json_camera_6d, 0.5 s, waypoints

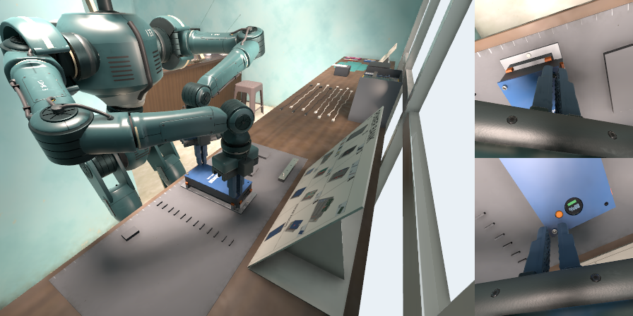R -5 86 597, -1 84 54, 74 -36 57, 12. L -113 7 722, -2 84 55, 88 -25 41, 6. Base. Camera 462, 2 -84 -54
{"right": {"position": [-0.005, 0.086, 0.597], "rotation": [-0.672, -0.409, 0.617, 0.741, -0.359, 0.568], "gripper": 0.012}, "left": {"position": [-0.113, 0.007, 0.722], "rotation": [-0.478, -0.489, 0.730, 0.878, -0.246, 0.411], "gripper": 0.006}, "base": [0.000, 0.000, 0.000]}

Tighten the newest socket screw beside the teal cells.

{"right": {"position": [-0.004, 0.089, 0.598], "rotation": [-1.000, -0.008, -0.009, -0.003, -0.547, 0.837], "gripper": 0.000}, "left": {"position": [-0.113, 0.007, 0.720], "rotation": [0.334, -0.508, 0.794, 0.942, 0.195, -0.272], "gripper": 0.020}, "base": [0.000, 0.000, 0.000]}
